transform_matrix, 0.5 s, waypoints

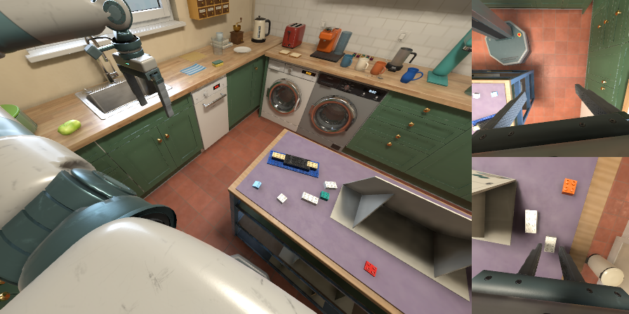R 470 -729 932, 0 0 -100, -7 -100 0, 44. L 400 542 1204, 0 0 -100, 0 100 0, 128. Base. Camera 120 39 1530, 54 32 -78, 51 -86 0
right matrix: 0.998 -0.070 -0.003 0.470 -0.070 -0.998 -0.002 -0.729 -0.003 0.002 -1.000 0.932; gripper: 0.044
left matrix: -1.000 -0.001 -0.002 0.400 -0.001 1.000 -0.001 0.542 0.002 -0.001 -1.000 1.204; gripper: 0.128
base: 0.000 0.000 0.000

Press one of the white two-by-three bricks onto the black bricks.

right matrix: 0.997 -0.077 -0.001 0.472 -0.077 -0.997 -0.004 -0.726 -0.001 0.004 -1.000 0.932
left matrix: -1.000 -0.001 -0.002 0.400 -0.001 1.000 -0.001 0.542 0.002 -0.001 -1.000 1.205
